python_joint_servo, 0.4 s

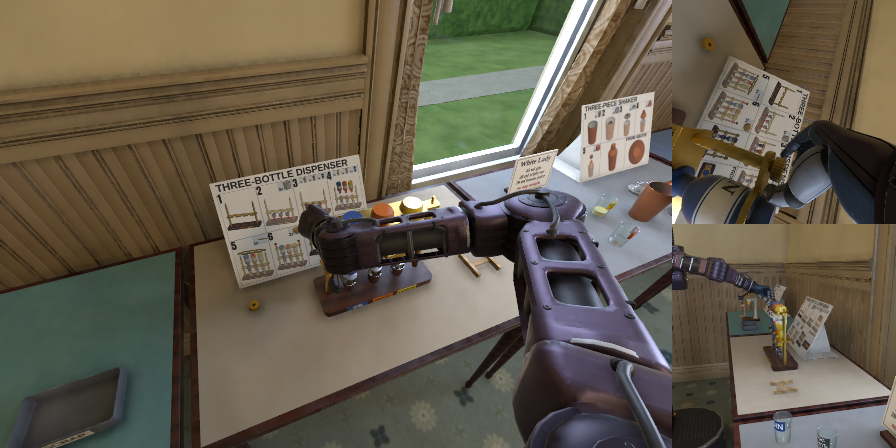R joints 78 51 -97 119 10 -72 26, 559 -192 271, 55 -61 -57, 74 67 0, 23, tips 13 15 104, 13 63 105, 5 36 62, -8 33 55, -18 33 50. Torso joints 742. Base. Head -23 43. Camera 128 -34 708, 67 -28 -68, -39 -92 0
arm.servo_j([1.355, 0.890, -1.701, 2.076, 0.174, -1.255, 0.452])
arm.gripper.move(0.023)
arm.move_thumb(0.013, 0.015, 0.104)
arm.move_index(0.013, 0.063, 0.105)
arm.move_middle(0.005, 0.036, 0.062)
arm.move_ring(-0.008, 0.033, 0.055)
arm.move_little(-0.018, 0.033, 0.050)
torso.move(0.742)
base.move(0.000, 0.000, 0.000)
head.move(-0.398, 0.752)

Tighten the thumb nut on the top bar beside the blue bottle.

arm.servo_j([1.381, 1.052, -1.735, 2.082, 0.187, -0.815, 0.271])
arm.move_index(0.013, 0.064, 0.105)
